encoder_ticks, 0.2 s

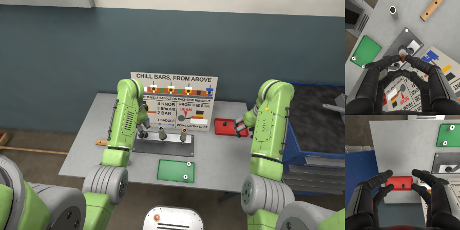R joints 13 -23 87 46 124 143 20, 474 -287 1024, 0 0 -100, -1 100 0, 40, tips 18 -28 147, 18 28 147, -18 28 146, -18 -28 146. L joints -1 -20 76 52 128 137 -12, 488 188 981, 0 0 -100, 78 63 0, 8, tips 19 13 145, 18 -11 145, -18 -5 142, -18 5 142. Torso joints 810. Base. Head 5 55. Camera 106 6 1646, 57 5 -82, 9 -100 0
2196,1787,3042,2577,3454,3680,2275,40,18,-28,147,18,28,147,-18,28,146,-18,-28,146,2034,1822,2913,2637,3504,3612,1910,8,19,13,145,18,-11,145,-18,-5,142,-18,5,142,810,0,0,2048,2104,2673

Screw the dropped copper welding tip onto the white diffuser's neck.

2196,1786,3043,2578,3454,3680,2275,40,18,-28,147,18,28,147,-18,28,146,-18,-28,146,2032,1804,2936,2627,3510,3604,1810,0,19,-3,138,18,10,134,-18,9,135,-18,-9,135,810,0,0,2048,2105,2673
